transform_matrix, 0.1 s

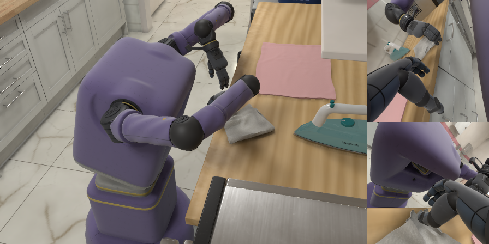R 435 -67 919, -8 6 -99, -80 59 10, 28, tips 17 18 105, 26 62 107, 7 62 107. L 390 119 947, 7 8 -99, -69 72 1, 75, tips 17 5 106, 26 -85 107, 7 -85 107. Camera 656 -1144 1730, -25 76 -61, 96 27 -6
right matrix: -0.591 -0.803 -0.078 0.435 -0.806 0.588 0.063 -0.067 -0.005 0.101 -0.995 0.919; gripper: 0.028; thumb: 0.017 0.018 0.105; index: 0.026 0.062 0.107; middle: 0.007 0.062 0.107
left matrix: -0.721 -0.689 0.070 0.390 -0.684 0.724 0.083 0.119 -0.108 0.012 -0.994 0.947; gripper: 0.075; thumb: 0.017 0.005 0.106; index: 0.026 -0.085 0.107; middle: 0.007 -0.085 0.107

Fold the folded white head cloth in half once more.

right matrix: -0.591 -0.802 -0.081 0.426 -0.806 0.588 0.063 -0.067 -0.003 0.102 -0.995 0.918; gripper: 0.029
left index: 0.026 -0.086 0.107; middle: 0.007 -0.086 0.107
